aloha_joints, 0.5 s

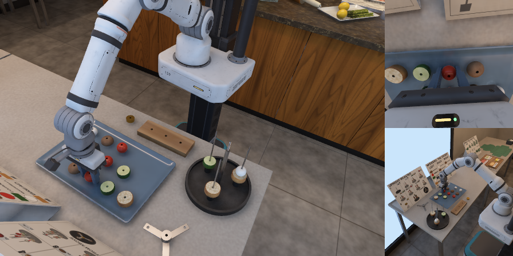R joints -7 55 82 0 43 0, 685 73 22, 0 0 -100, 11 -99 0, 34. Torso joints 522. Base. Camera 931 534 708, -63 -35 -70, -57 82 10
[-0.116, 0.959, 1.435, 0.003, 0.747, 0.007, 0.31, 0.522, 0.000, 0.000, 0.000]

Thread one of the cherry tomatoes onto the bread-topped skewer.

[-0.120, 0.897, 1.446, 0.003, 0.796, 0.011, 0.27, 0.522, 0.000, 0.000, 0.000]
